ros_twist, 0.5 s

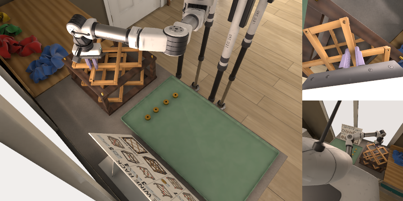R 764 -160 193, 0 0 -100, 71 -70 0, 15. Base. Camera 1024 527 934, -35 -41 -84, -72 70 -4

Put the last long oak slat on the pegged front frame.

twist: {linear: {x: 0.001, y: 0.000, z: -0.021}, angular: {x: 0.00, y: 0.00, z: 0.00}}
gripper: {position: 0.000}
cmd_vel: {linear: {x: 0.000, y: 0.000}, angular: {z: 0.000}}
